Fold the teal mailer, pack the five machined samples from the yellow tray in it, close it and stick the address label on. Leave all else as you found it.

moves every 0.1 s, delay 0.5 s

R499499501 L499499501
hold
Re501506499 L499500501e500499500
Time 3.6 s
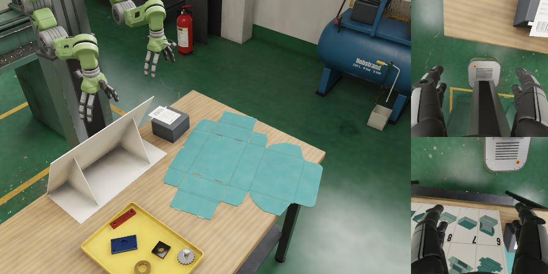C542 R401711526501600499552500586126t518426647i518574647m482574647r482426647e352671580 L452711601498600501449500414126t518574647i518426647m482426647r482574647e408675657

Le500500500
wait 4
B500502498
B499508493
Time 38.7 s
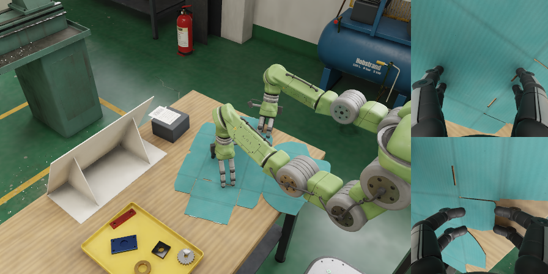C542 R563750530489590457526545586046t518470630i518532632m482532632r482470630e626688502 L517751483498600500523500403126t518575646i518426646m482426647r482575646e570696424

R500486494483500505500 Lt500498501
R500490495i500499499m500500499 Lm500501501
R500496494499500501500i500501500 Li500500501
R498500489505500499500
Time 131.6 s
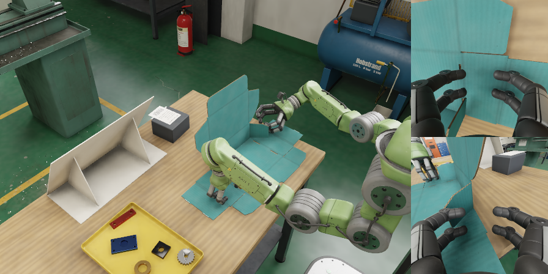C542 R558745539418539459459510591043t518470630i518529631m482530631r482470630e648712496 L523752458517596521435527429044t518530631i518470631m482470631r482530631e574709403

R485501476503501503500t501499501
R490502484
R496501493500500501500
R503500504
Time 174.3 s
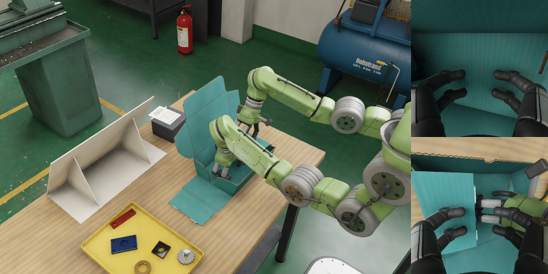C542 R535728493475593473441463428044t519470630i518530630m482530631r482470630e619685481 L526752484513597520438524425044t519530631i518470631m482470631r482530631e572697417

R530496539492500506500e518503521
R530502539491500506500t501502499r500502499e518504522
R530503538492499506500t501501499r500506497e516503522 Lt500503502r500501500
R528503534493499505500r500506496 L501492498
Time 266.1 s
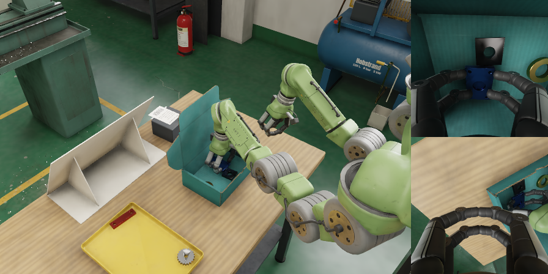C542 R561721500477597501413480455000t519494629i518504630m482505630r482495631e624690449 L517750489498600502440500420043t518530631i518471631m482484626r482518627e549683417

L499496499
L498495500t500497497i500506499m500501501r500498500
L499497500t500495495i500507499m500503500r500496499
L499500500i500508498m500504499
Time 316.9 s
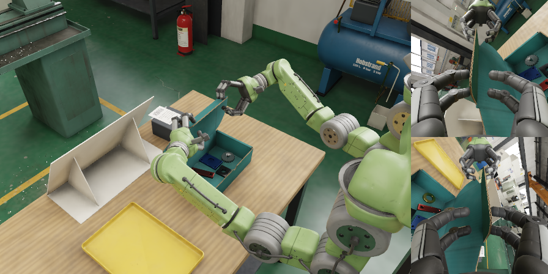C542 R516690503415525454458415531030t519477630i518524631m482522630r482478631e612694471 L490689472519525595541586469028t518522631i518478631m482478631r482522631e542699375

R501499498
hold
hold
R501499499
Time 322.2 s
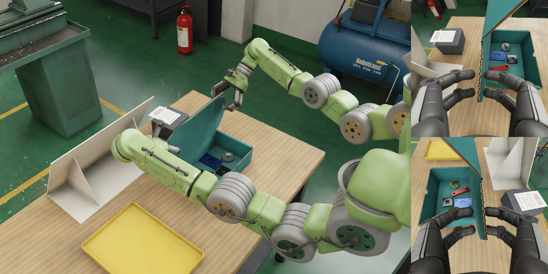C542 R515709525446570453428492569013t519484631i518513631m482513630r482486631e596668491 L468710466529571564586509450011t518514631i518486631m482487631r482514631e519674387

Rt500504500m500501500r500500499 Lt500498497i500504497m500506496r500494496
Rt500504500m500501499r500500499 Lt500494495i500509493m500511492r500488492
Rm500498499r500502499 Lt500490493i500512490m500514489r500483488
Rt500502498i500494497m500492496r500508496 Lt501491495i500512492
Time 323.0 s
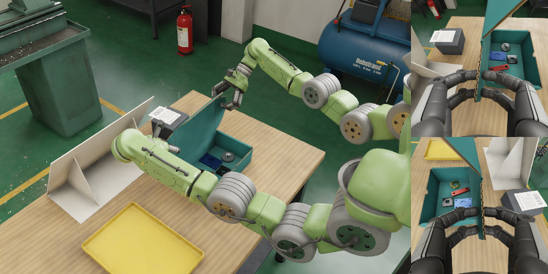C542 R515709525446570453428492569002t519493631i518511630m482509631r482492631e596668492 L468710466530571564586509450000t518509629i518494630m482494630r482509631e519674387

R502498499
hold
R503499497500505500500 L503499497500495500500
R506500493499514499500e513530483 L507499495500488498500e506507497
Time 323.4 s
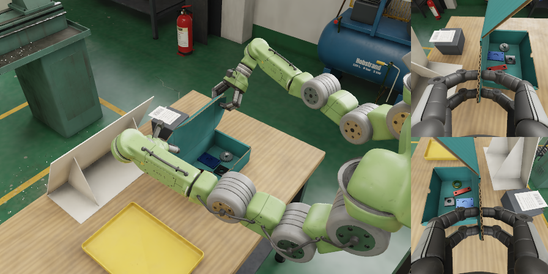C542 R515709525447570453428492569000t519494630i518508629m482507630r482493630e596668491 L468710466530571564586509450000t519508629i518494629m482494630r482509631e519674387

R510501489498521499500e520540474 L511500493500482497500e525522488
R511501487497523500500e522538470 L513499492500479497500e530527486
R510501486494522500500e520529473 L514499494501479495500
R507501486489521499500 L514500497502479490500
R504502485485521499500 L514501500502479486500
R502502484483520499500 L514502502503480484500
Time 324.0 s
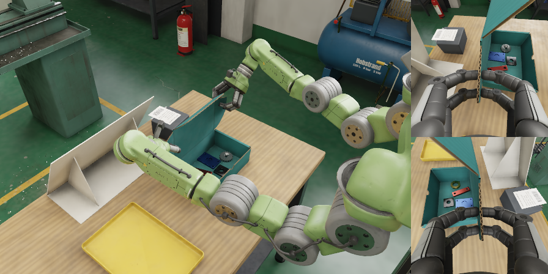C542 R516710524442570459437494578000t519494630i518508629m482507631r482493631e601678485 L469711465525570567591507459000t519508630i518494629m482494630r482508630e525678384

R500502483484520501500 L515502503505480485500
R498503483485521504500 L515502505507479486500
R496503483485521506500 L515503507509479487500
R495503483485521507500 L515503508511480487500t500491493m500513494
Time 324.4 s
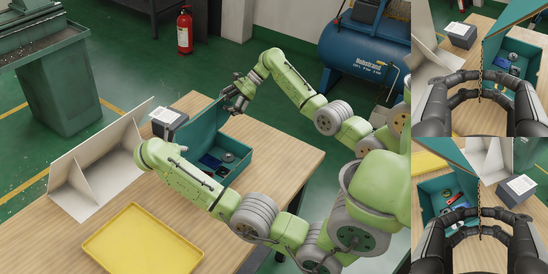C542 R520710519432568472464503593000t519493630i518508629m482508630r482493630e609687475 L474711462510568573599498489000t519508630i518494629m482493629r482508630e536686378

R493503485485519508500t499510492i500489494m500484492r500517488 L513503509511481488500
R492503487487517509500 L511502510511483490500
R491503489489515510500i500490495m500484493r500519486 L508502511512485492500i501512494m501512496
R491502489490514511500 L507502511513486493500
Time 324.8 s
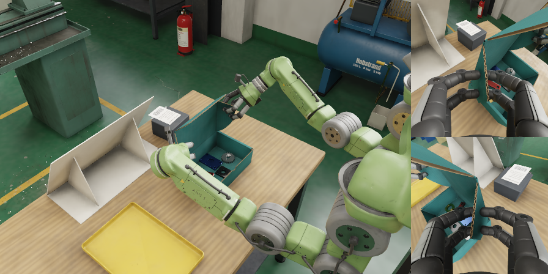C542 R520710515423561481493522597000t519492631i518508629m482508629r482492631e615693465 L479711463500562579596479517000t519510631i518493629m482493628r482509631e547692374

Rt500512490i500490497m500485495r500520485 Lt499489491m501511497r501481486
R499501498501497500500 L501501501499503501500
R503500503506488494500 L498500496492512505500i501511496m501511498r501480485
R504500505508484492500 L496500494490516506500
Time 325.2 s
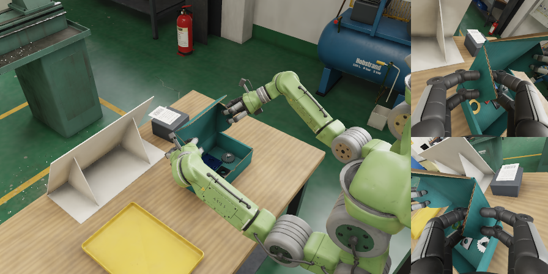C542 R519710511414551492515539591002t518490632i518508628m482508628r482490632e621699455 L483712466486551585585462537002t519511632i518493628m482493627r482511632e557697370

R504501507510481491500t500513489i500491498m500486496r500521483 L494500493489519508500
R504501510513476491500 L491500492488524510500t501488490i501511496m501510498r501480484
R503501510512478492500 L491500494490522509500
R501501505506487496500 L495501497495513505500
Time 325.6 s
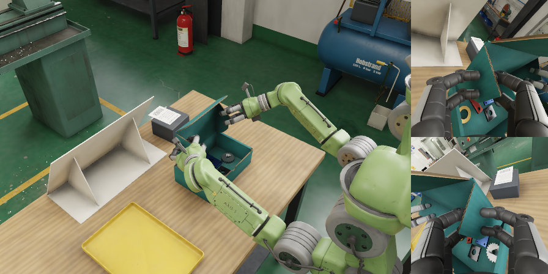C542 R518710510411546496519543588003t518490633i518508628m482509628r482490633e621700454 L484712467482547586581458540002t518512632i518493628m482493627r482511633e557697370

hold
R500502497
L502501500500501500500
hold
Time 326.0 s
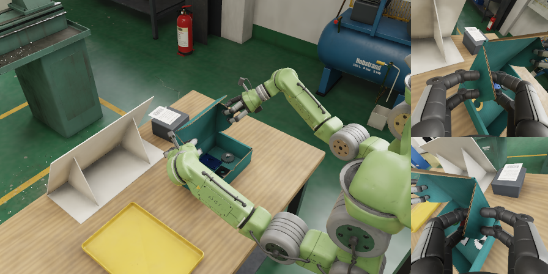C542 R520710513421559482498527596001t518492631i518508628m482509629r482492632e614693465 L480711463498560580594474522001t518510631i518493629m482493629r482509632e546691374

R499502498500498499500t500506496i500495499m500492498r500510493 L501501501499502500500t500495496i500506498m500506498r500490493
R500501499501497498500t500499500i500499500m500499500r500501500 L500501500498504501500t500501500i500501500m500501500r500499500
R500501500501496498500i500501500m500501500r500499500 L499501500498506501500i500499500m500499500r500501500
R500501501501495498500t500498499i500502500m500502500r500499499 L498500499498506501500t500502500i500498500m500498500r500501500
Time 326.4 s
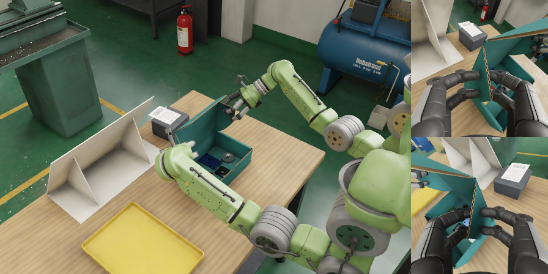C542 R520710514424561479492524597000t518492631i518508629m482509630r482492631e614692467 L479711463501562579596477517001t519509631i518493629m482493629r482509631e545691375

R500501501502495498500t500498499i500502500m500503500r500498499 L498500499497506502500t500502499i500497500m500497500r500502499
R501500502502495498500t500497500i500503500m500503500r500497500 L498499499497506502500t500503499i500497500m500497500r500503499
R502498501503495498500t500492500i500509501m500508500r500491500 L498499499497506502500t500507500i500491501m500491501r500509499
R502497501503495498500t500487500i500514501m500513500r500486499 L498498498498506502500t500512501i500486501m500486501r500513499
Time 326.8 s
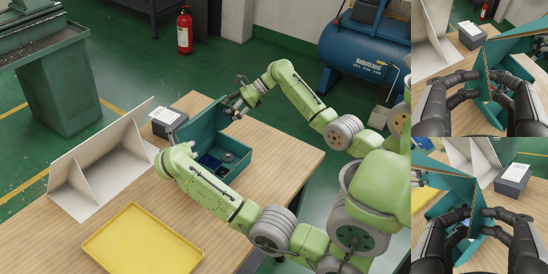C542 R520710515425563478491523597002t518491631i518509629m482509630r482491632e613691468 L479711463503563577597479514002t519511631i518493629m482493629r482510632e543689375

R507494502t501484501i500518501m500517501r500483499 L499494494499504501500t500515501i500482502m500482502r500516500
R514487504501498499500t501484503i500519507m500519506r500482503 L499487486499502500500t500516504i500481507m500481506r500517505
R521482506t500487507i500516511m500516509r500484508 L500481479t500513506i500484508m500484508r500515508
R523478507i500509507m500509507r500490507 L499478476t500508506i500490507
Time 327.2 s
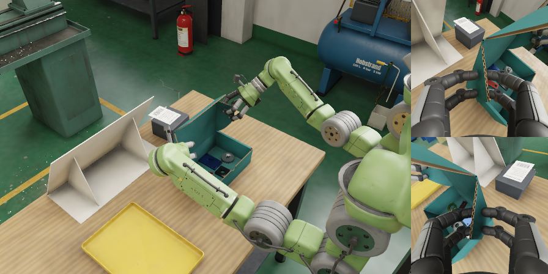C542 R520710516429565475485521597008t518488631i518512629m482512630r482489632e611689470 L478711463508566575598481507008t519513630i518489629m482489629r482512631e540687377

R517480507505496499500t500497503 L498481481498505505500i500496503m500496503
R506485508514488498500 L494487491495513514500
R498490508521481497500 L491490500492519520500
R495493508524478496500 L489492504490521522500
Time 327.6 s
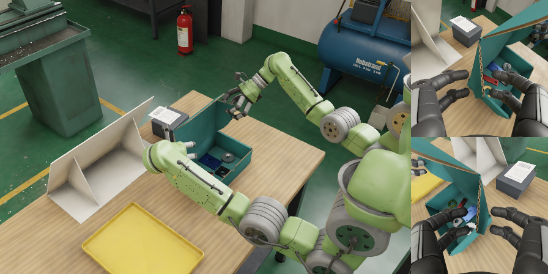C542 R524707517431567473481518596048t519469633i518532634m482532634r482469633e612686472 L477708460510568573598482502047t519532634i518469634m482469634r482531634e539684376

R495493508523477495500t500498501 L490492504490522522500t499501500
R495491508522477495500 L492491503490524521500
R495490507521476495500 L492490503490524519500t500501500
R495491506521475494500 L492491503490525518500
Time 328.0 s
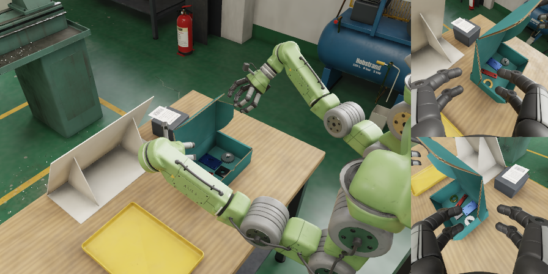C542 R529700520435571475471507595058t518464638i518538639m482538639r482462638e611681475 L475701453510572569600495492059t519537639i518462639m482462638r482538638e535680377

R494493506519475494500 L492493504490525517500
R494494507518474493500 L492493505490526516500
R493495506517473493500 L492494507490527515500
R492496505516473493500 L493496507490527514500
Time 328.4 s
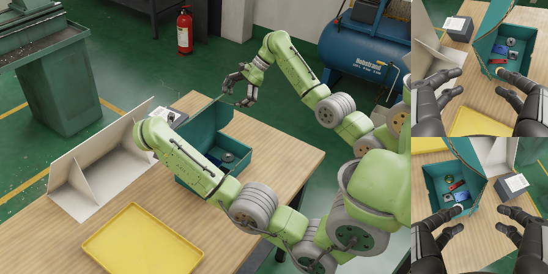C542 R527697524447583480441481578060t519462639i518538639m482538639r482462638e604675479 L471698456507583555589520459060t518538639i518462639m482462638r482538638e530673384

R488500502515474493500 L495501510490527513500
R484506499513474493500 L498507515490526511500
R485508497510480494500 L500509514492520508500
R492505498505490497500 L501505508496510504500
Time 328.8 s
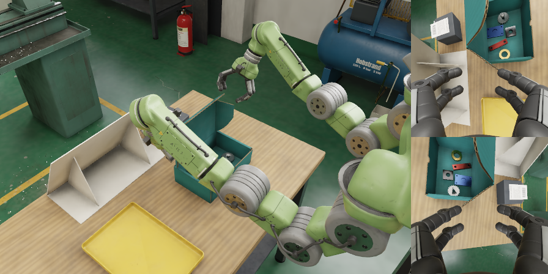C542 R524695527461591486415471544060t519462639i518538639m482538639r482462638e596668482 L467695458504591540561530427060t519538639i518462639m482462638r482538638e525666391

Re494505502 Le499505504
hold
hold
hold
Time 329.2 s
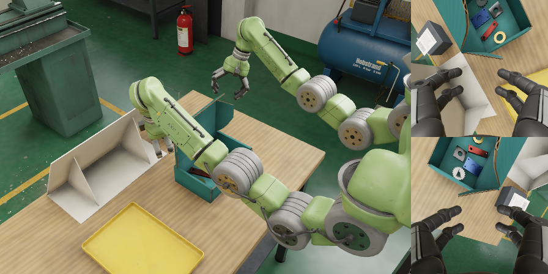C542 R519697527475596492403475504060t519462639i518538639m482538639r482462638e587664483 L466697464501597526525525406060t519538639i518462639m482462638r482538638e522661400

hold
hold
R500500499 L500501499
R500500499 L500501499
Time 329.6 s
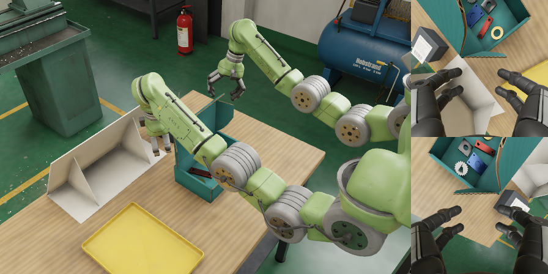C542 R517698527477597494403476499060t519462639i518538639m482538639r482462638e586666483 L466698465500597524519523405060t519538639i518462639m482462638r482538638e522662401

hold
hold
hold
R494506491 L507506507
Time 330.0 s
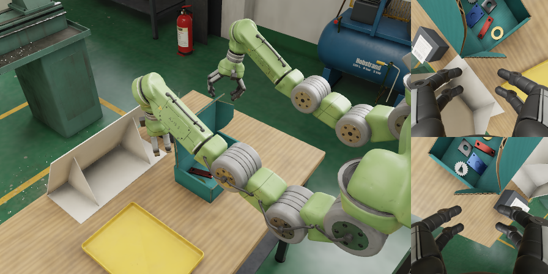C542 R517698527477597494403476499060t519462639i518538639m482538639r482462638e586666483 L465698465500597524520523405060t519538639i518462639m482462638r482538638e522662401

R488512483 L514511514500500501500
R491511472501498501500 L525511513501502502500
R498504466502496502500 L531504508502503503500
R500500467503493503500 L530501507502506503500
R499500473502492504500e500507491 L524499508503508503500e510515502
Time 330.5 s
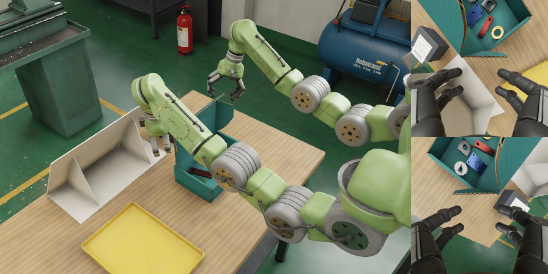C542 R517698528476597494403476499060t519462639i518538639m482538639r482462638e586666483 L465698465500597524520523405060t519538639i518462639m482462638r482538638e522662401

R503506480501491506500t500501500 L519505501506510502500t500499500
R510512483501490508500 L519512493508510502500
R516516483501489509500 L520515488508510502500
R517514483500490508500 L520512488508510503500t500498500
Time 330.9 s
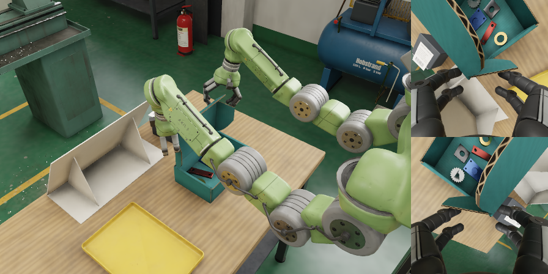C542 R513702517475597495403475495061t518461639i518538639m482538639r482462638e586674475 L475702471498597525516525405060t519539639i518462639m482462638r482538638e529670402

R511510489500494505500t500502500i500499500 L513508492
Re503513500 L505503497502503500500
R500501499t500502499i500498500 Lt499497500
hold
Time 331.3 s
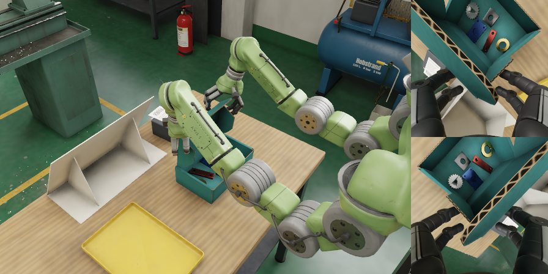C542 R515705509467594494408466481062t518461639i518539639m482538639r482462638e592683470 L483705471498594534502534406061t519539639i518462639m482462638r482538638e535681397

R501501499
Rt500502500
R503501498500499501500i500497500 L503501497501500500500
R509506492500498502500t500502500 L509505492503502501500t501497499
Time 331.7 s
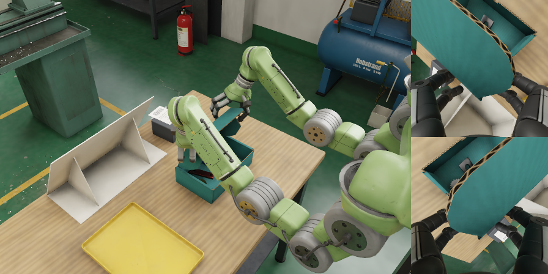C542 R519708505461592491412460474062t518461639i518539639m482538639r482462638e596688469 L488707468499592540493539408061t519539639i518462639m482462638r482538638e537685394

R516511486500497504500 L516510486504504501500
R518516484500495505500i500496500 L518515485505505501500
R515519486501494506500 L516518488506506502500
R512525489501494506500 L514525490506506502500t500498500
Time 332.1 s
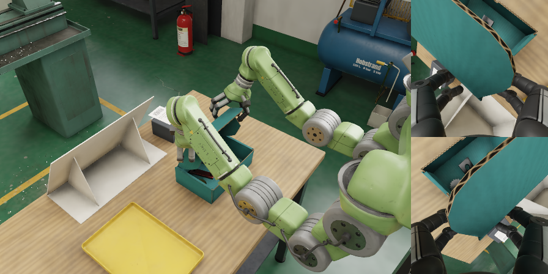C542 R519708505461592491412460475062t518462638i518539639m482538639r482462638e596688469 L487707468499592539493539408060t518539639i518462639m482462638r482538638e537686394

R511528490500495505500i500496500 L512528491505505501500
R507521494t500503500 L507520494
hold
Ri500496500e499505501 L501500500
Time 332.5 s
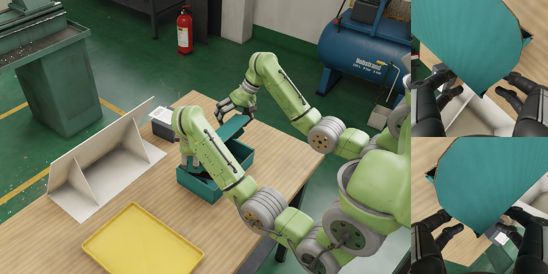C542 R524712500456589489416455470061t518462638i518539639m482538639r482462638e604697464 L493712464500589545488545411060t519537638i518462639m482462638r482538638e543695387

L501500500
hold
R501501499 L501500499t500499500
R504503496 L504502497
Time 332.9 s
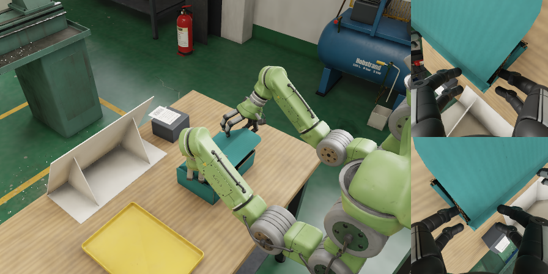C542 R528721497451586487421450465061t518462639i518539639m482538639r482462638e608703461 L497720461501586550482550415060t519538639i518462639m482462638r482538638e547701382

R507504494 L506501494500502501500
R507503495 L500486489501510505500
R504501497i500495500 L493469486501519511500
R502501499 L494466489498526515500
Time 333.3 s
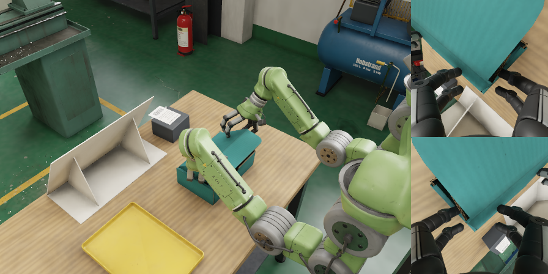C542 R528721497452586486421450465061t518462639i518538639m482538639r482462638e608704461 L497721461501587550482549415060t519538639i518462639m482462638r482538638e547701382

R502501500 L501475494495531518500t500501500
R502501500 L508482498493534519500
L511486500493534519500
Ri500494499e499501500 L514488501492534517500e505482509
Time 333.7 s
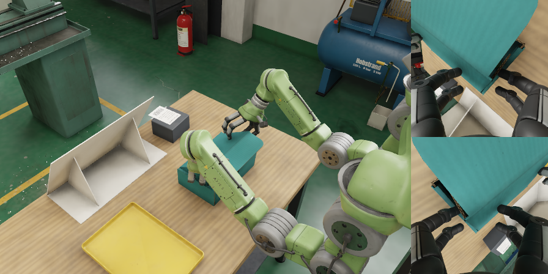C542 R530722496451586487421450465061t518462639i518539639m482538639r482462638e610705460 L498717458502586551472549418059t518537639i518462639m482462638r482538638e547700381

R502500500 L516491503491535516500
Ri500493499 L518493507490535515500
Rt500502499 L519496511490535514500
R501499500 L523496514490536513500
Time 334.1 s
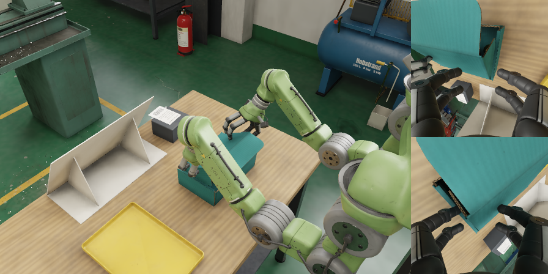C542 R530722496452586486421450465061t518462639i518539639m482538639r482462638e610705459 L499708456501590544428531437059t518538639i518462639m482462638r482538638e545694385

R502499500i500493499 L527498517489536512500
R502499500 L531501520488536510500
R502500500 L532506521487535508500
R502500500 L529516520486535504500
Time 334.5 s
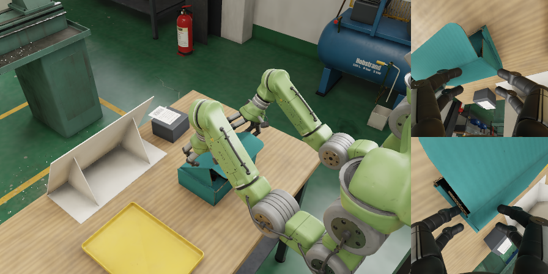C542 R530722496452587487420450465061t518462639i518539639m482538639r482462638e610705460 L506706457499595532403506478060t518538639i518462639m482462638r482538638e548688390

Rt500501500i500494499 L524525517486532499500
Rt500499500 L515525510491520498500
L506519503497508499500
Ri500497499 L501511498
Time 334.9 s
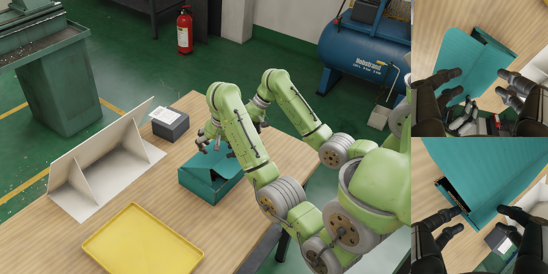C542 R531722496452587487420450465059t518463638i518538639m482538639r482462638e610705460 L517706463497598518405491530060t518538639i518462639m482462638r482538638e554682398

Ri500502500
Ri500505501
hold
Lm500500501
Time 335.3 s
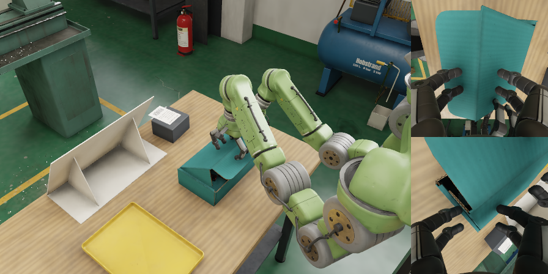C542 R531722497452587486420450466055t518463638i518534638m482538639r482462638e611705460 L525715469500600502423499563060t518538639i518462639m482462638r482538638e555681404

hold
Ri500501500
hold
Lm500501500
